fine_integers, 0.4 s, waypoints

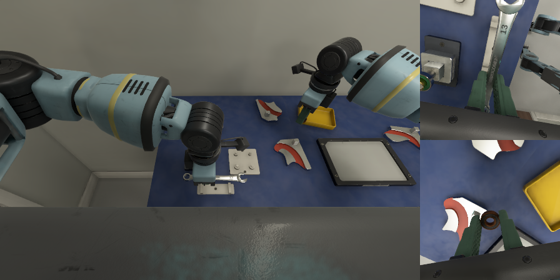R 533 -303 101, 0 0 -100, 75 -66 0, 27. L 330 11 82, 0 0 -100, -100 1 0, 12. Base. Head 0 54. Camera 115 0 551, 59 0 -81, 0 -100 0
53326,-30271,10075,-28553,-13005,-16,2720,33012,1148,8242,22045,-22314,-33,1228,0,0,0,0,9441

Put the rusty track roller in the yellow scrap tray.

56320,-34018,9336,-29553,-10767,-40,2128,33012,811,6638,22046,-22312,-7,0,1,0,0,0,9425
